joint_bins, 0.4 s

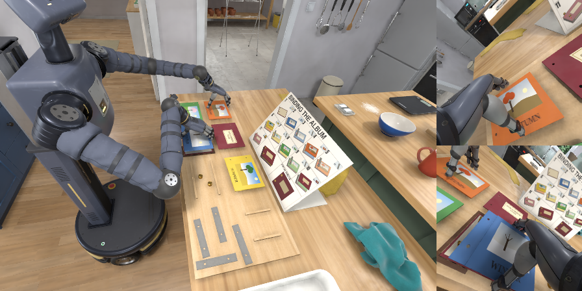R joints 56 24 -71 119 27 -99 78, 475 -23 55, 0 5 -100, 100 0 0, 96, tips 16 -26 115, 21 116 118, 4 117 119, -12 115 117, -28 110 98. L joints 56 41 -56 93 40 -73 44, 636 223 49, 1 0 -100, -100 -1 -1, 96, tips 15 12 123, 21 -106 124, 4 -106 125, -13 -107 122, -28 -104 102. Torso joints 630. Base. Camera 369 -740 725, 21 68 -71, 97 -22 7

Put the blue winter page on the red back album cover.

129 117 123 120 123 124 129 255 128 128 128 128 128 128 128 128 128 128 128 128 128 128 128 128 128 128 128 128 128 128 255 128 128 128 128 128 128 128 128 128 128 128 128 128 128 128 128 128 128 128
